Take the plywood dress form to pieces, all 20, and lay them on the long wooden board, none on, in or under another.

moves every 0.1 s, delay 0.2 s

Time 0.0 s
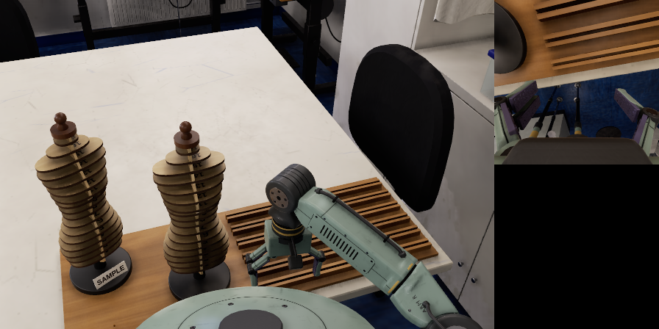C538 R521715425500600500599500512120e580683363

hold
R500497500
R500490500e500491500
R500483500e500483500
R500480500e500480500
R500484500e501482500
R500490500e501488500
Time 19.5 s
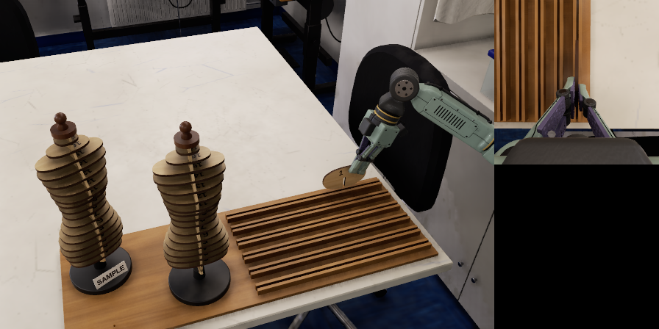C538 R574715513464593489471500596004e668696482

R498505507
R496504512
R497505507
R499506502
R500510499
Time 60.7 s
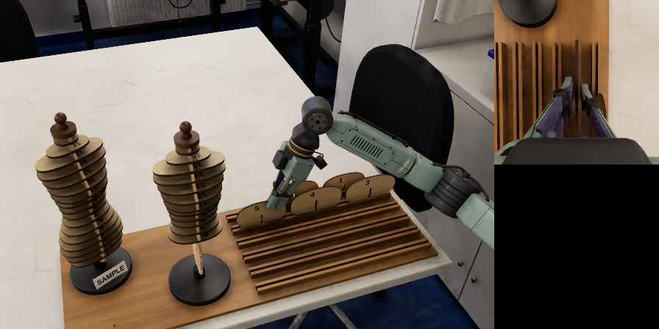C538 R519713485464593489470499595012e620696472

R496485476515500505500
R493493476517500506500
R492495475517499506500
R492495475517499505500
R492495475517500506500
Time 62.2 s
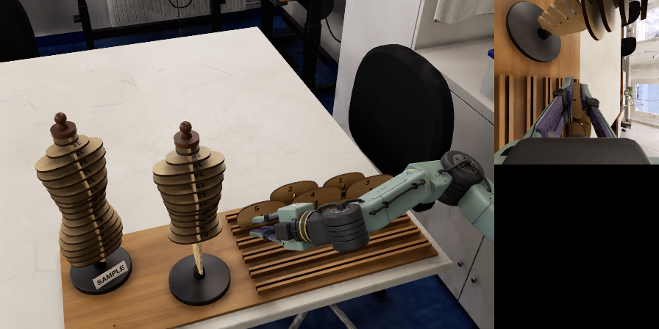C538 R508700444440551561483417552012e611682464

R490495475517499506500e481488479
R490495475517500506500e480488477
R489494477517500506500e479493476
R487494477517500505500e479495475
R484494481515500505500e482494476
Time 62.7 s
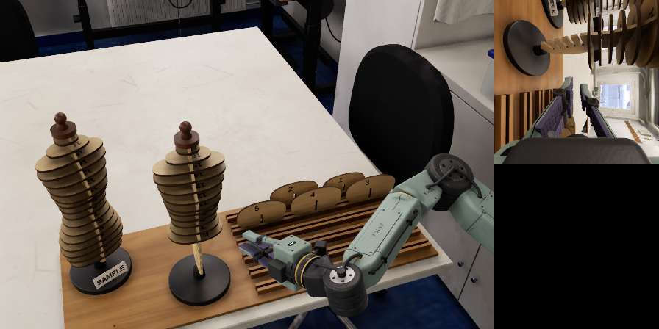C538 R502697431435521573493403522012e600677452

R481494491511499504500
R483495498508499503500
R490497502
R496499501
hold
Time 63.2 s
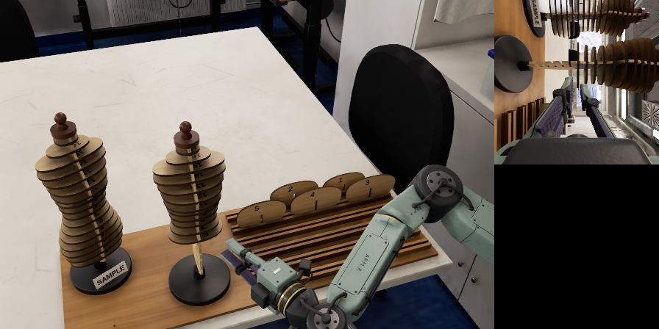C538 R493694425434500575500400500012e594676444

hold
R495501507500500500497
R489500513
R486500516
R486500516
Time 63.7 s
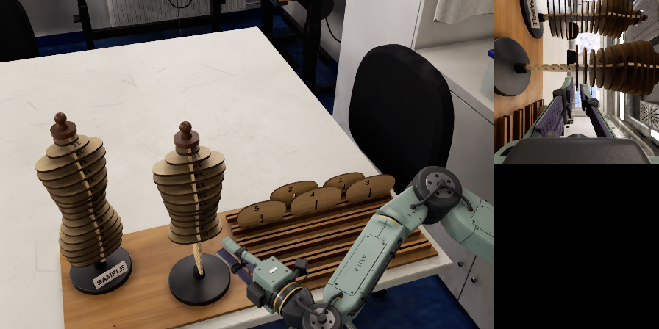C538 R491694427434500575500400500010e594677444

R487500515500500500500
R489500512
R494500506
hold
hold
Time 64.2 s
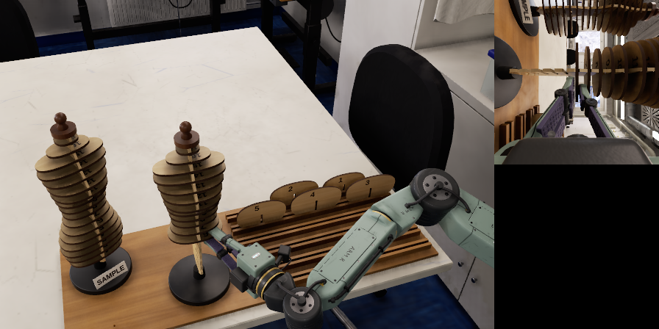C538 R484694435434500575500400500008e594679445

hold
R500500500500500500492
hold
hold
hold
hold
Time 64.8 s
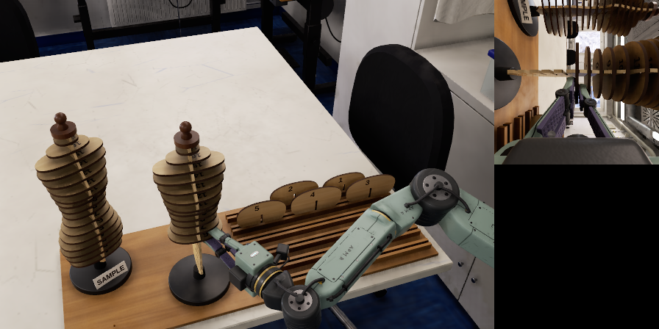C538 R484694435434500575500400500005e594679445

hold
R501500498
R503500490e499495496
R506500481
R510500472
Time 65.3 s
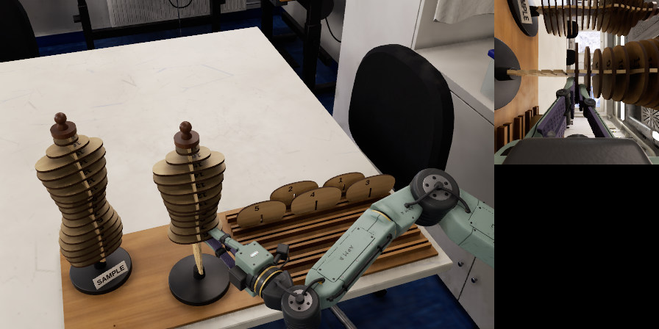C538 R484694434434500575500400500004e593678444

R512500466
R513500463
R516499466e492496485
R527495482497500499500e504490500
R538491501494500498500e517488519
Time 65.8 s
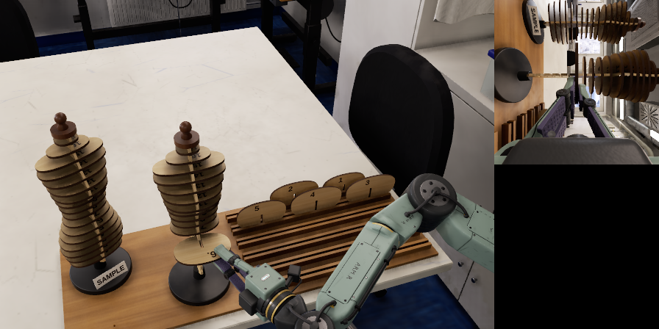C538 R491694417434500575500400500004e589677437

R545489516490501496500e526490531
R546490523486501495500e531494536
R544492525483501495500e534499537
R545493528482502494500
R544494529483502494500
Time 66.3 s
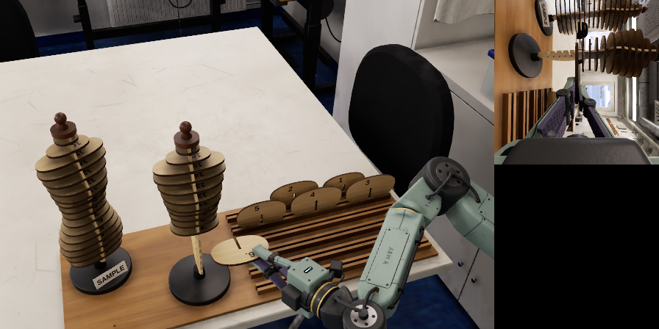C538 R513689420434518573494402518004e604673454

R544495531483501494500e545502534
R543497531483501494500e551495530
R544497531482501494500e558492527
R542499532482501494500e557502525
R542500533482501493500e560504522
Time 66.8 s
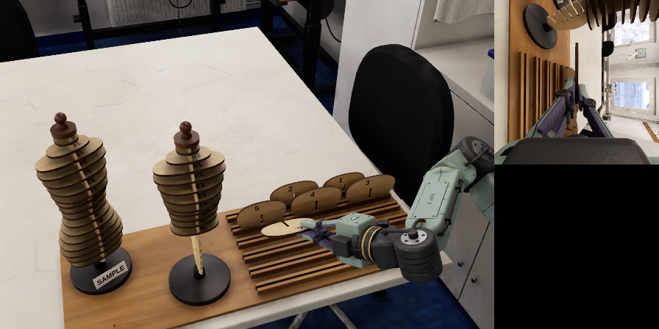C538 R537687436438547563484414549004e629674471

R542502534482500493500e560508517
R541503533482500494500e560509512
R539504534482501494500e555516510
R538505535483501494500e544525508
R539508536483501494500e546522504
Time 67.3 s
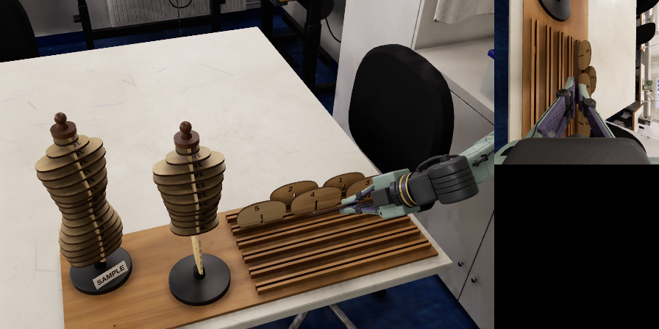C538 R560688453445572543476437574004e661679479

R537511536482501494500e546515499
R536513536482500494500e538519498
R534515537483500494500e529521498
R531518537483501494500e529511495
R531522537483501493500e525511495
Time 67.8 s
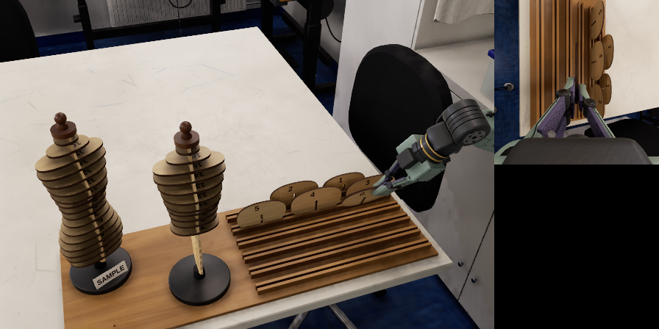C538 R581694472454587516471468590004e683691480

R527525535485500494500e518510496
R522529534488500495500e518507495
R515530527492501497500e511508497
R507527517
R502521509
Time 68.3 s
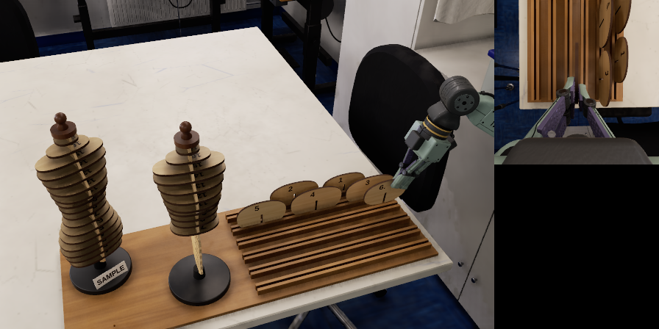C538 R595708492463593490470498595004e694697477

R500514504500500500500
R498507507
R496503511
R497505507
R499507500
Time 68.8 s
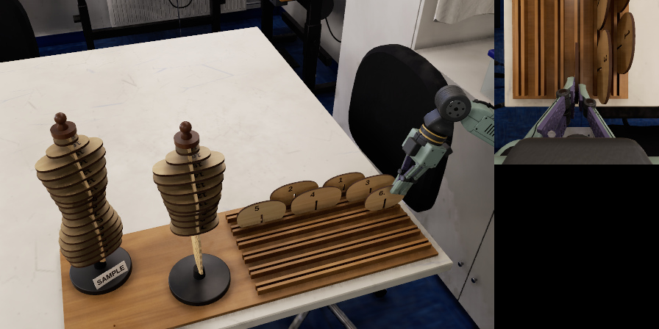C538 R596715497463592488470500595004e693701477

R501508497
R502508497
R501505497
hold
hold
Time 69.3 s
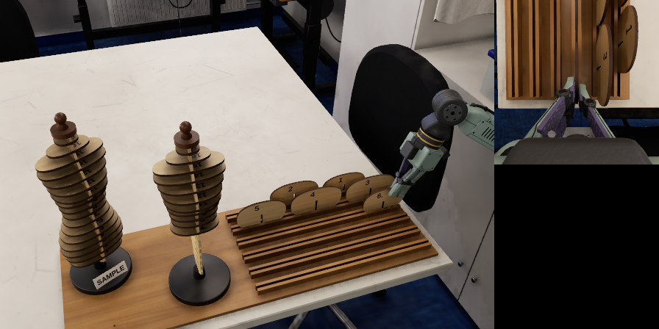C538 R596719497463592489470499595004e695704477

R500501499499500499514
R500501499499500499506
hold
hold
R500498500
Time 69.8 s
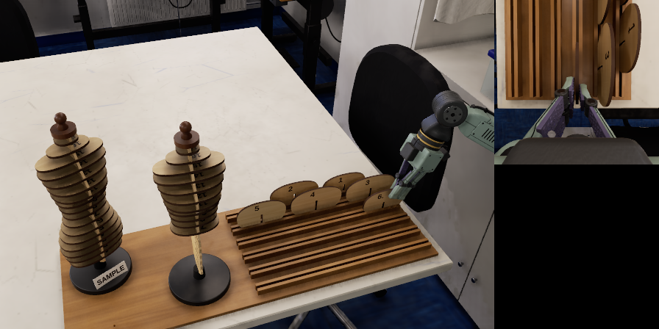C538 R596720496464593489470500595012e694704477

R504490501
R505480501501500500500e502487499
R490475492503500501500e495481501
R473475481507500502500
R461481474512500504500
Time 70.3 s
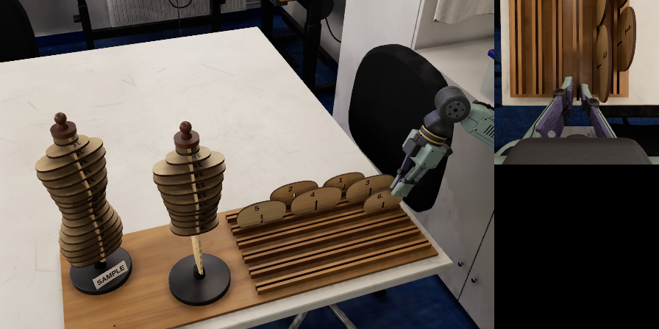C538 R597714496464593490470499596012e694698477

R458487472516500506500
R458491472518499507500
R459493473518499506500e479481502
R458493472518500507500e475477501
R458493471518500507500e471476500
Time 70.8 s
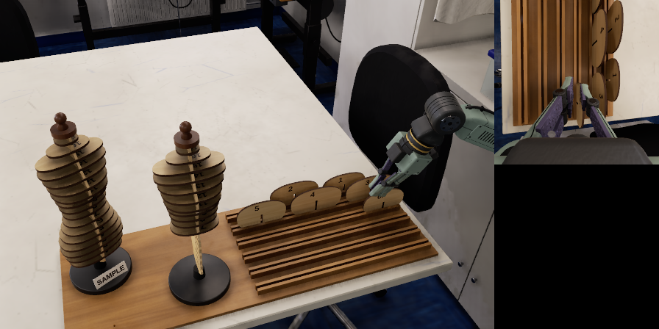C538 R576705482456589514471471591012e682689479

R458494471518499507500
R458494471519499507500
R459493471519500507500
R459493470518500507500
R461493471518500507500e447491492
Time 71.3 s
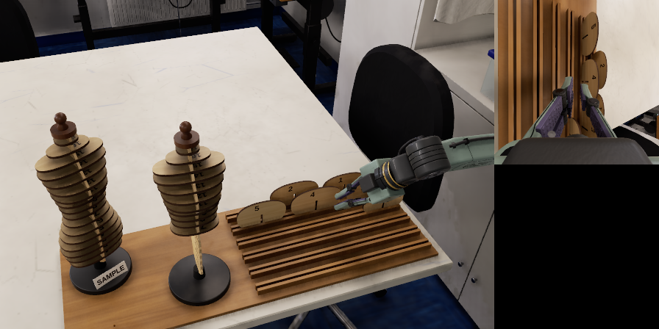C538 R552702467447573542476438575012e662675478

R460493469519499507500e442497489
R460494470518499506500e441503486
R460493469519500507500e442499480
R461493468519500507500
R462492468518499506500
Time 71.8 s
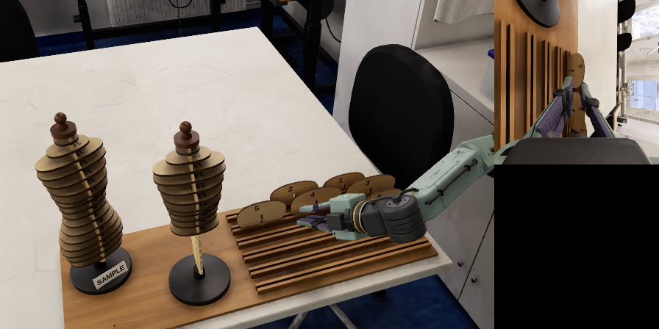C538 R530698450439548563484414549012e631672471

R461491468518499506500e449504470
R461491468519500507500e451507468
R460491468519500507500
R460489470518500506500
R464491481512500504500
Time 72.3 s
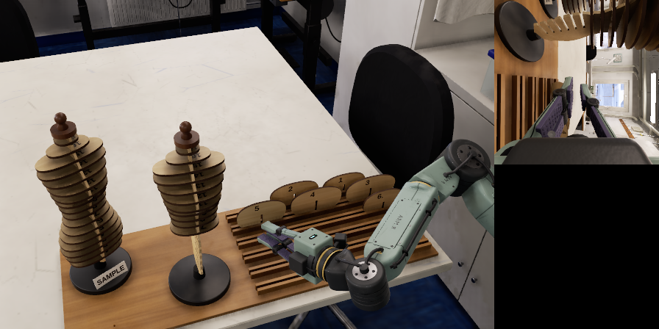C538 R508693433435516574495401516012e604671453

R469493492507499502500
R480496500
R491499503
hold
hold
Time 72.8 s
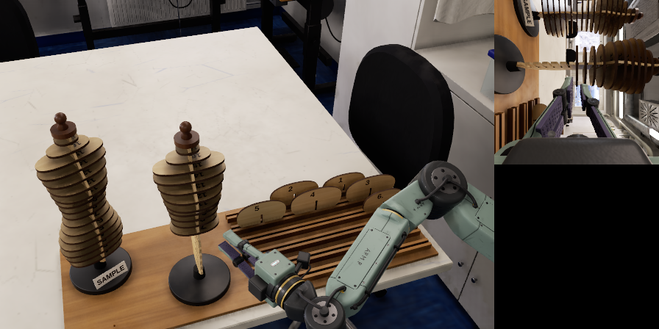C538 R493689426434500575500400500012e595673443

hold
hold
R495500507500500500497e500498499
R489500513
R486501516
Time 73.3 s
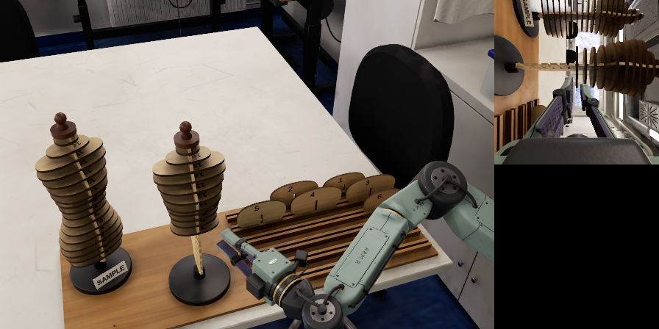C538 R491689427434500575500400500011e595672443

R486501517
R487500515
R490500511
R494500506500500500500
hold
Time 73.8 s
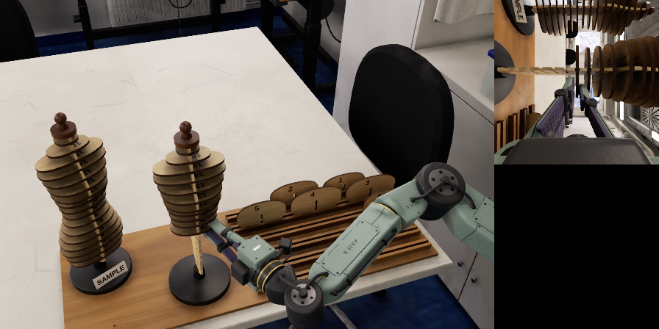C538 R484689435434500575500400500008e595675444

R500500500
hold
R500500500500500500492
hold
hold
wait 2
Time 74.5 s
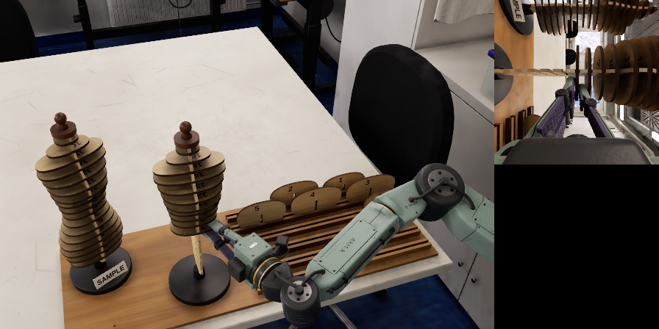C538 R484689436434500576500400500005e595675444

hold
R501501498
R503500492
R506500483e497496493
R509500474e495495490
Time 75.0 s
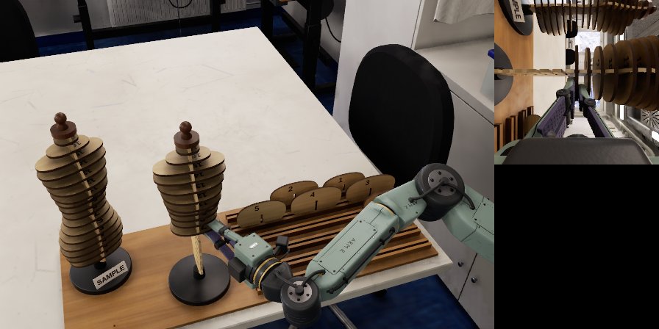C538 R484689435435500576500400500004e594675444

R511500470e493497488
R511500468e491498486
R514500468e492499487
R526505479496500499500e501498500
R537510494491501497500e511498515
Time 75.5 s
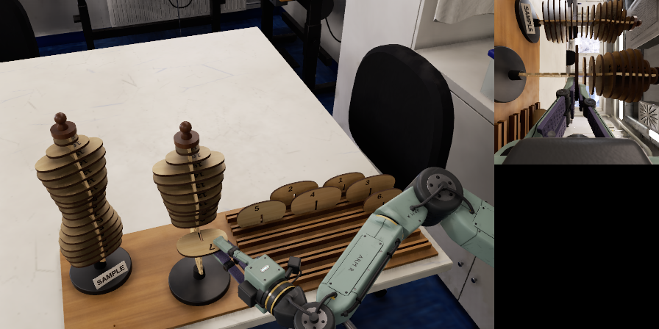C538 R490689418434500575500400500004e591673438

R540510508486501496500e519500527
R538510517483501494500
R536510523482501494500
R535509526482501494500
R534509528482501493500
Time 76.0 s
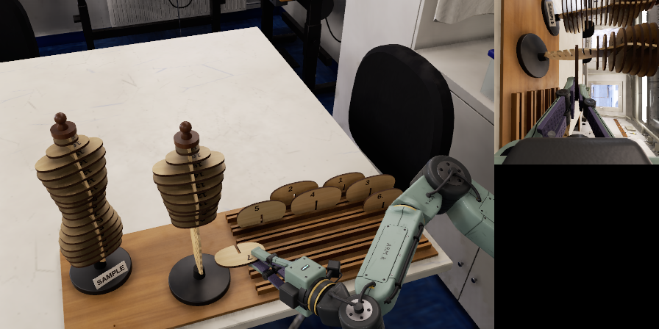C538 R511695422435525572492404526004e602674452

R533508528482501493500e535513533
R532507529482501494500e541504530
R531507531481501494500e545502528
R530507531481501493500e543510526
R530507531481501493500e541520524
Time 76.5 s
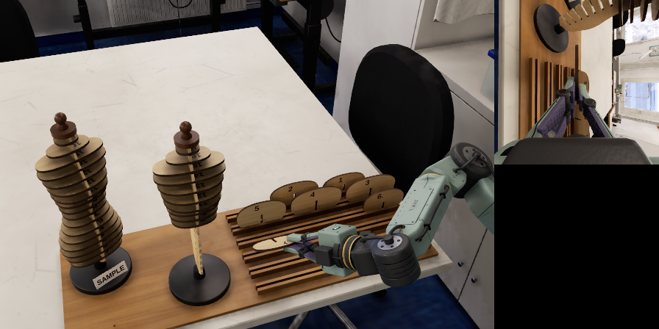C538 R529699437440555559482419556004e623679470

R529507531482501494500e539524521
R529507533482500494500e539526518
R527507533482500494500e537524514
R527507533482501494500
R526507533482501493500
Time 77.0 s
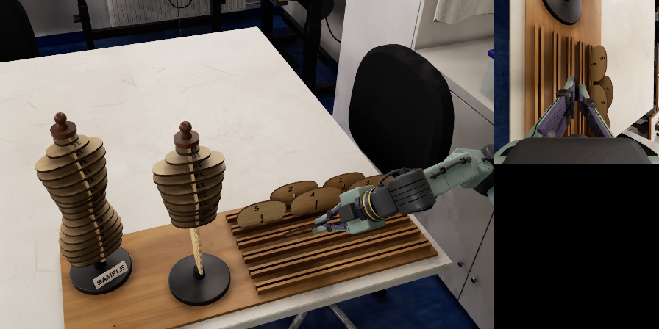C538 R545703454448578535474446580004e645692480

R526507534482500493500
R525508534482500494500e531507504
R524509533483501494500e529502502
R524511536482501494500e521508501
R522515536483500494500e518509501
